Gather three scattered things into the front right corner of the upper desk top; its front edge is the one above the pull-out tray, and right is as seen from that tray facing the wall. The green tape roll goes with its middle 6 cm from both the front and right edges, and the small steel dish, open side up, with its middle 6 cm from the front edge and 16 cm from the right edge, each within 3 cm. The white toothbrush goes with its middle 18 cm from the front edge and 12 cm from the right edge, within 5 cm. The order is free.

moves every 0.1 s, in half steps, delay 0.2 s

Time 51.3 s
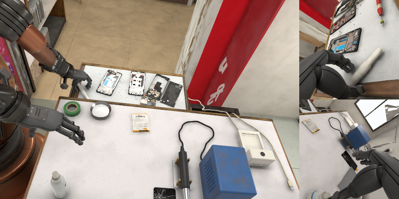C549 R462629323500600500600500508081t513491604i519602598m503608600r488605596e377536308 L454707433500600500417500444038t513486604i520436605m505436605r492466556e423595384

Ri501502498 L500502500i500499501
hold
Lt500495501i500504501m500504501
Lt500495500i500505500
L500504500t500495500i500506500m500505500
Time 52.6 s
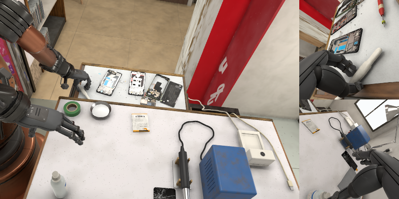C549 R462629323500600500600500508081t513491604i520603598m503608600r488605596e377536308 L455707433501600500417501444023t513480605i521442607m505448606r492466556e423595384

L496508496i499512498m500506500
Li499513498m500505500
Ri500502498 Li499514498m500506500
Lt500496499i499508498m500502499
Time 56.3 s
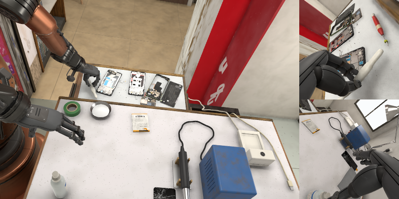C549 R462629323500600500600500508081t513491604i519604597m503608600r488605596e377536308 L467699434500600500406500466008t512475604i520455605m505456606r492463547e428586395

L506496501498506500500
L504496500500504500500
L502498500
hold
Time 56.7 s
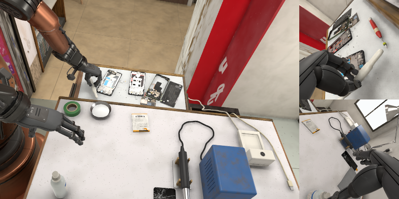C549 R462629323500600500600500508081t513491604i519604597m503608600r488605596e377536308 L468698434500600500404500471008t512475604i520455605m505456606r492463547e429585397

hold
L500492500500506500500
L500482500500510500500e498484504
L502470500500514500500e495476508
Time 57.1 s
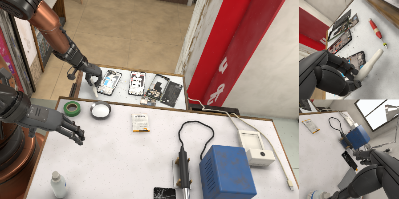C549 R462629323500600500600500508081t513491604i519604597m503608600r488605596e377536308 L468698434500600500404500473008t512475604i520455605m505456606r492463547e429584398

L502462498500520500500
L502454500500524500500i500501500m500509495
L502448498500528500500
L499450490500530500500
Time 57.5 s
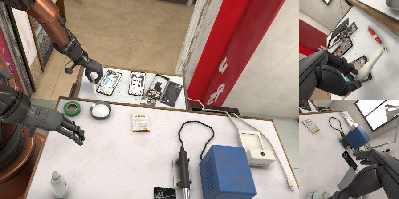C549 R462629323500600500600500508081t513491604i519604597m503608600r488605596e377537308 L469690433500600500401500487008t512475604i520455605m505456606r492463547e427577401

L500456482500530500500
L501466472500530500500
L502474462500530500500e488476503
L501482450500530500500e487484491
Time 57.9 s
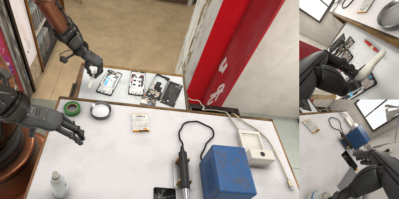C549 R462629323500600500600500508081t513491604i519604597m503608600r488605596e377537308 L469680430500600500401500511008t512476604i520455605m507456606r492463547e425567406

L500490440498530500500e487490485
L498496436498528500500
L497498433500526500500
L497500433500526500500
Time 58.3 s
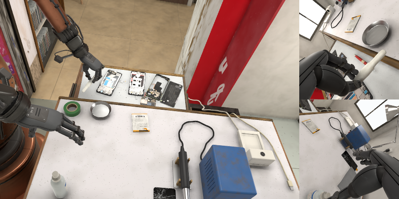C549 R462629323500600500600500508081t513491604i519604597m503608600r488605596e377537308 L469678417500600500405500533008t512476604i520455605m507456606r492463547e422564403

L496500435500526500500
L498500436500526500500e490502479
L498502436500526500500t501490497m497509495e492504479
L497500433500526500500e492502483
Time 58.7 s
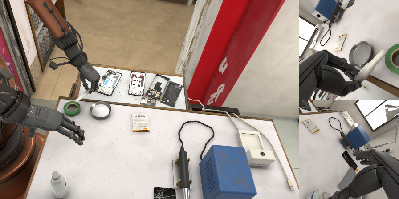C549 R462629323500600500600500508081t513491604i519604597m503608600r488605596e377536308 L468678403500600500414500551008t512476604i520455605m507456606r492463547e419564399

L496498437500526500500e493500487
L496498437498526500500e493502487
L496500435498526500500e495504485
L497500433500526500500e495506485
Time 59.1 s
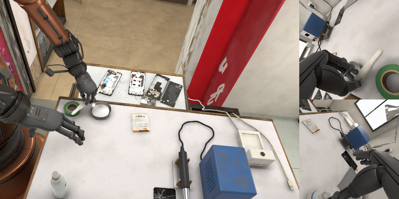C549 R462629323500600500600500508081t513491604i519604597m503608600r488605596e377536308 L468678388500600500426500567007t512475604i520454606m505456606r492463547e418565395

L499500434500526500500e495506487
L497502433500526500500e499510490
L498502436500526500500e499512488
L498504438500526500500e501516486
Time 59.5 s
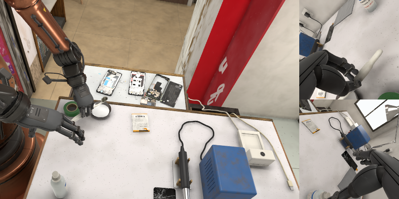C549 R462629323500600500600500508081t513491604i519604597m503608600r488605596e377536308 L467678373500600500441500581007t512475604i520454606m505456606r492463547e417566392

L494512439500524500500e502520484
L497522451500518500500e506530482
L499530466498514500500
L500532482
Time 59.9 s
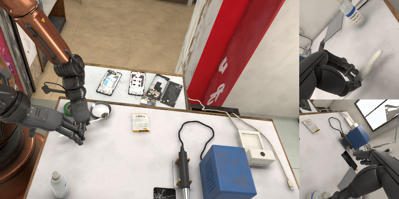C549 R462629323500600500600500508081t513491604i519604597m503608600r488605596e377536308 L467681360500600500456500590007t512475604i520454606m505456606r492463547e418571389

L499530492
L498524498500500500500
L498516500
L498508500
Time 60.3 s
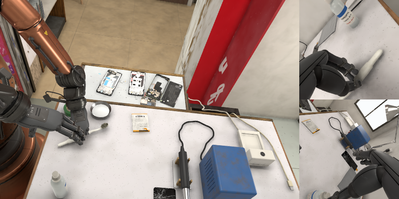C549 R462629323500600500600500508081t513491604i519604597m503608600r488605596e377536308 L466688358500600500459500591007t512475604i520454606m505456606r492463547e420577387

hold
hold
Lt500495499i500501500m500504498
Lt500499500i500499500m500499500
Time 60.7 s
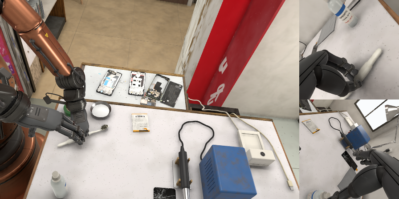C549 R462629323500600500600500508081t513491604i519604597m503608600r488605596e377536308 L466688358500600500459500591008t512475604i520455606m505457605r492463547e420577387

Lt500502500i500498500m500498500
Lt500504500i500495500m500495500
Lt500510500i501485500m500483500r500501502
Lt500515500i500480499m500477499r500501504
Lt500510500i499486500m500484500r500501504
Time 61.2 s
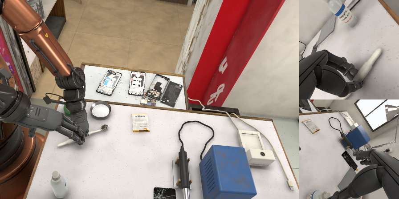C549 R462629323500600500600500508081t513491604i519604597m503608600r488605596e377536308 L466689358500600500459500591014t512479604i520451606m505453605r492463547e420578387

Lt500502500i499494500m500494500r500501505
Lt500496500r500501504
Li500501500r500501504
hold
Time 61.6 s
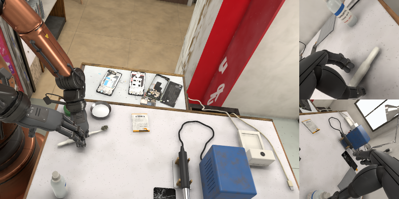C549 R462629323500600500600500508081t513491604i519604597m503608600r488605596e377536308 L466689358500600500459500591041t512489604i520435606m505435605r492465552e420578387

hold
L500488500t500512500i500488500m500488500
L500474500t500524499i500477499m500476500
L498460500t500524499m500476500
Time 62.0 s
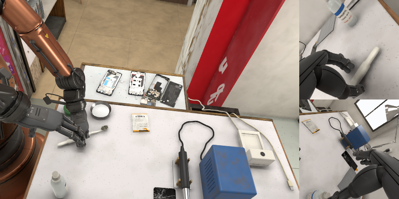C549 R462629323500600500600500508081t513491604i519604597m503608600r488605596e377536308 L466688358500600500459500591040t512487605i520434606m505435605r492466555e420577387

L498448504i500487499e483460506
L499438510500498500500i500494499e479452510
L502430516500494500500e476444518
L504432537502486500500
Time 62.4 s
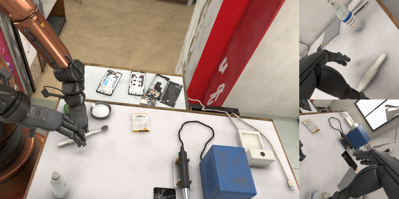C549 R462629323500600500600500508081t513491604i519604597m503608600r488605596e377536308 L466677358500600500458501591081t512510603i520412605m505411605r492466555e416568389

L505440553502480500500
L504454563500476502500
L505462569500474500500
L507468571500472500500e485466529
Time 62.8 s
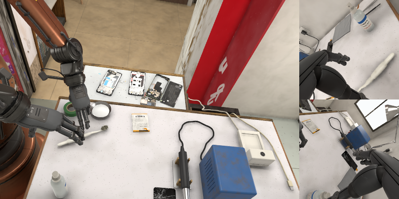C549 R462629323500600500600500508081t513491604i519604597m503608600r488605596e377536308 L467664369500600500446500584081t512510603i520411604m505411605r492466555e412556396

L505470571500472500500e485470527
L505470571500472500500e487470529
L509470573500472500500e487470533
L507470573500472500500e487474533
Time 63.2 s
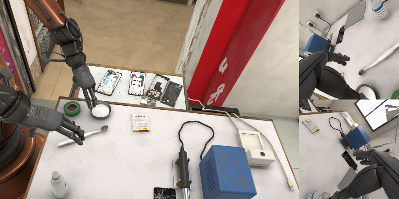C549 R462629323500600500600500508081t513491604i519604597m503608600r488605596e377536308 L469657385500600500429500571081t512510603i520411604m505411605r492466555e409549403

L507470573500470500500e485474535
L507468573500470500500e486474537
L509470573502472500500e486476537
L509470575502472500500e486478537
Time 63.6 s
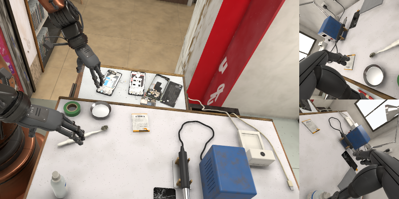C549 R462629323500600500600500508081t513491604i519604597m503608600r488605596e377536308 L470650401500600499415501553081t512510603i520411604m505411605r492466555e406543411

L509470575500472500500e486480539
L507470575500472500500e484482539
L505472571500472502500e484484539
L505474567500474500500e486484539
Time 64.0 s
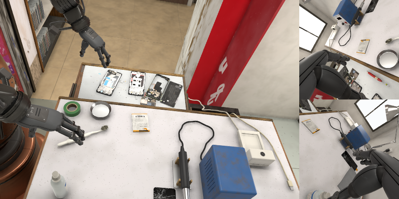C549 R462629323500600500600500508081t513491604i519604597m503608600r488605596e377536308 L472644418500600500406500534081t512510603i520411604m505411605r492466555e402539419

L506476559500476500500e486486535
L503480551502480500500e487490529
L502484540502484500500e489492525
L501488528500490500500e492494519
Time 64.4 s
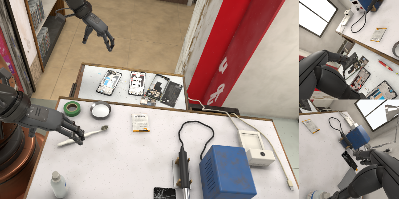C549 R462629323500600500600500508081t513491604i519604597m503608600r488605596e377536308 L473639431500600500401500516081t512510603i520411604m505411605r492466555e399536427

L502490520500492500500
hold
L500498502
hold
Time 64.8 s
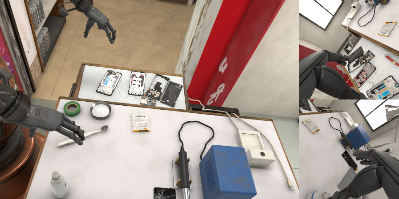C549 R462629323500600500600500508081t513491604i519604597m503608600r488605596e377536308 L474637435500600500400500510081t512510603i520411604m505411605r492466555e398535430

hold
hold
hold
hold
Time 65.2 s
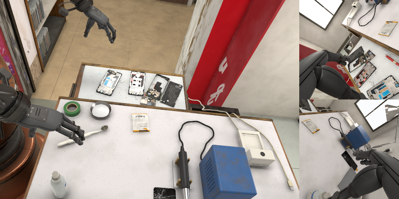C549 R462629323500600500600500508081t513491604i519604597m503608600r488605596e377536308 L474637435500600500400500510081t512510603i520411604m505411605r492466555e398535430

hold
hold
hold
hold
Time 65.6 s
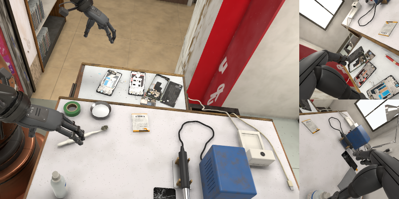C549 R462629323500600500600500508081t513491604i519604597m503608600r488605596e377536308 L474637435500600500400500510081t512510603i520411604m505411605r492466555e398535430

done
